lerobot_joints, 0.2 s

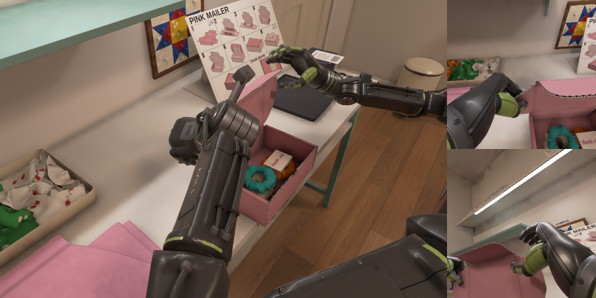R joints 20 46 -32 105 21 21 76, 514 -125 230, 36 93 -6, 61 -19 77, 55, tips 15 12 124, 21 82 125, 4 82 125, -12 82 122, -28 85 110. L joints 72 60 -72 123 49 -62 96, 505 160 173, 18 -52 -84, -95 -30 -1, 0, tips 16 -40 124, 20 -53 126, 4 -51 125, -13 -49 121, -28 -49 109. Torso joints 341. Base. Camera 135 528 596, 50 -58 -64, -76 -65 0
{"right_j1.pos": 20.4, "right_j2.pos": 45.8, "right_j3.pos": -31.8, "right_j4.pos": 105.4, "right_j5.pos": 21.2, "right_j6.pos": 20.5, "right_j7.pos": 75.8, "right_grip.pos": 57, "right_thumb_x.pos": 14.6, "right_thumb_y.pos": 11.8, "right_thumb_z.pos": 124.0, "right_index_x.pos": 21.3, "right_index_y.pos": 81.6, "right_index_z.pos": 125.1, "right_middle_x.pos": 4.1, "right_middle_y.pos": 82.2, "right_middle_z.pos": 125.0, "right_ring_x.pos": -12.2, "right_ring_y.pos": 82.1, "right_ring_z.pos": 121.6, "right_little_x.pos": -27.9, "right_little_y.pos": 84.6, "right_little_z.pos": 109.6, "left_j1.pos": 72.4, "left_j2.pos": 60.4, "left_j3.pos": -71.6, "left_j4.pos": 123.1, "left_j5.pos": 49.0, "left_j6.pos": -62.3, "left_j7.pos": 96.5, "left_grip.pos": 0, "left_thumb_x.pos": 15.7, "left_thumb_y.pos": -40.0, "left_thumb_z.pos": 123.6, "left_index_x.pos": 19.9, "left_index_y.pos": -52.7, "left_index_z.pos": 125.7, "left_middle_x.pos": 3.8, "left_middle_y.pos": -51.2, "left_middle_z.pos": 124.7, "left_ring_x.pos": -12.6, "left_ring_y.pos": -48.6, "left_ring_z.pos": 121.0, "left_little_x.pos": -27.5, "left_little_y.pos": -49.1, "left_little_z.pos": 109.3, "t1.pos": 341.1, "forward.pos": 0.0, "left.pos": 0.0, "turn_left.pos": 0.0}

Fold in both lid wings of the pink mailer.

{"right_j1.pos": 19.0, "right_j2.pos": 47.8, "right_j3.pos": -29.8, "right_j4.pos": 110.6, "right_j5.pos": 24.5, "right_j6.pos": 9.5, "right_j7.pos": 77.5, "right_grip.pos": 57, "right_thumb_x.pos": 14.7, "right_thumb_y.pos": 11.9, "right_thumb_z.pos": 124.0, "right_index_x.pos": 21.3, "right_index_y.pos": 81.8, "right_index_z.pos": 125.1, "right_middle_x.pos": 4.1, "right_middle_y.pos": 81.6, "right_middle_z.pos": 125.0, "right_ring_x.pos": -12.1, "right_ring_y.pos": 81.6, "right_ring_z.pos": 121.7, "right_little_x.pos": -27.9, "right_little_y.pos": 83.6, "right_little_z.pos": 109.6, "left_j1.pos": 72.4, "left_j2.pos": 60.4, "left_j3.pos": -71.5, "left_j4.pos": 123.1, "left_j5.pos": 49.0, "left_j6.pos": -62.3, "left_j7.pos": 96.5, "left_grip.pos": 0, "left_thumb_x.pos": 16.1, "left_thumb_y.pos": -67.0, "left_thumb_z.pos": 109.8, "left_index_x.pos": 19.5, "left_index_y.pos": -34.5, "left_index_z.pos": 117.3, "left_middle_x.pos": 4.2, "left_middle_y.pos": -46.9, "left_middle_z.pos": 122.6, "left_ring_x.pos": -12.3, "left_ring_y.pos": -46.8, "left_ring_z.pos": 120.2, "left_little_x.pos": -27.4, "left_little_y.pos": -49.8, "left_little_z.pos": 109.3, "t1.pos": 341.1, "forward.pos": 0.1, "left.pos": 0.0, "turn_left.pos": 0.0}
